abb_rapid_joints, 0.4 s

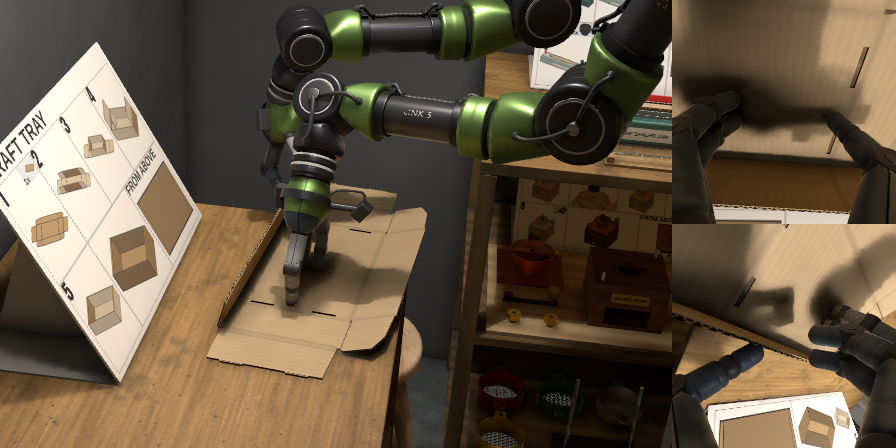R joints -15 21 67 -7 -77 -108, 575 -25 875, -17 48 -86, -56 67 49, 36, tips 0 -25 129, 12 28 131, -12 28 131. L joints -20 15 69 -39 -92 -76, 540 125 839, 3 -1 -100, 13 99 -1, 79, tips 0 48 145, 12 -48 147, -12 -47 147. Torso joints 743. Camera 404 1418 1642, 6 -87 -48, -99 -10 6
T_ROB_R: MoveAbsJ [-15.4,21.4,66.9,-7.2,-76.6,-107.7], vmax, fine, tool0;
T_ROB_R: g_MoveTo 36.1;
T_ROB_R: Set_thumb [0.0,-25.4,129.2];
T_ROB_R: Set_index [11.5,27.8,130.6];
T_ROB_R: Set_middle [-11.5,27.8,130.6];
T_ROB_L: MoveAbsJ [-20.1,15.2,69.3,-38.7,-92.3,-75.6], vmax, fine, tool0;
T_ROB_L: g_MoveTo 78.9;
T_ROB_L: Set_thumb [0.0,48.4,145.5];
T_ROB_L: Set_index [11.5,-47.9,146.7];
T_ROB_L: Set_middle [-11.5,-47.4,146.6];
Set_torso [742.9];

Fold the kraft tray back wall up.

T_ROB_R: MoveAbsJ [-12.0,30.7,52.6,-2.4,-74.2,-109.7], vmax, fine, tool0;
T_ROB_R: g_MoveTo 38.8;
T_ROB_R: Set_thumb [0.0,-27.9,130.2];
T_ROB_R: Set_index [11.5,27.7,130.7];
T_ROB_R: Set_middle [-11.5,27.7,130.7];
T_ROB_L: MoveAbsJ [-20.3,15.5,67.4,-39.3,-91.5,-73.9], vmax, fine, tool0;
T_ROB_L: g_MoveTo 79.9;
T_ROB_L: Set_thumb [0.0,49.9,146.3];
T_ROB_L: Set_index [11.5,-46.0,147.9];
T_ROB_L: Set_middle [-11.5,-47.0,146.6];
